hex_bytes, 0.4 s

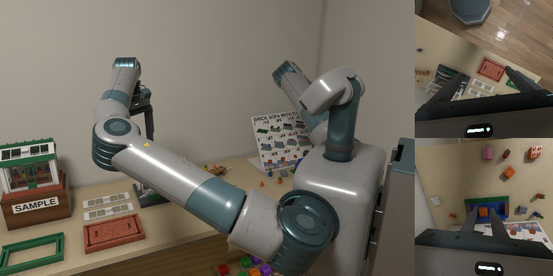R 544 647 1481, 0 100 0, -99 0 -17, 35. L -247 397 983, 0 100 0, -56 0 -83, 128. Base. Camera 1561, -1 35 94, 100 2 0

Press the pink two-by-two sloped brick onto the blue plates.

9B87B87E07FD808BA09108007FC800800800800000800800800
